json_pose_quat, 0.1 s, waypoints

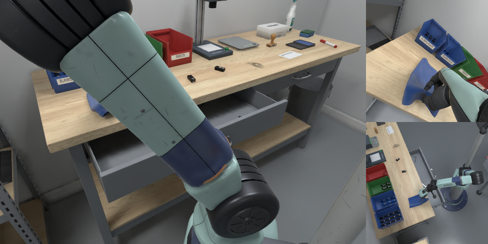R 432 -308 215, 0 -1 -100, 67 -74 1, 0, tips 15 35 124, 17 56 124, 7 45 63, -10 43 56, -22 42 51. Camera 52 280 596, 18 -80 -58, -97 -22 0
{"arm": {"position": [0.432, -0.308, 0.215], "rotation": [0.003, 0.933, 0.361, 0.000], "gripper": 0.000, "thumb": [0.015, 0.035, 0.124], "index": [0.017, 0.056, 0.124], "middle": [0.007, 0.045, 0.063], "ring": [-0.010, 0.043, 0.056], "little": [-0.022, 0.042, 0.051]}}

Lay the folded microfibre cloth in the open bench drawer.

{"arm": {"position": [0.434, -0.310, 0.225], "gripper": 0.001, "thumb": [0.017, 0.049, 0.119], "index": [0.019, 0.043, 0.119], "little": [-0.021, 0.042, 0.051]}}
